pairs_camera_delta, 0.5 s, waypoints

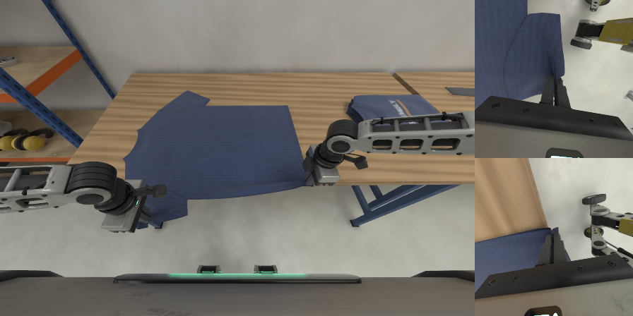R 235 75 535, 0 59 81, 0 81 -59, 4. L -253 166 456, 1 59 81, -1 81 -59, 4. Base. Head 0 54. Camera 1314, 0 -58 -81

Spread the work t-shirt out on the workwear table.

R: position x=-1 y=+18 z=-13 rotation rx=-0.1 ry=+0.0 rz=-0.1 grip=-3 | L: position x=+0 y=+20 z=-15 grip=+3 | base forward=+0 left=+0 turn_left=+0.0
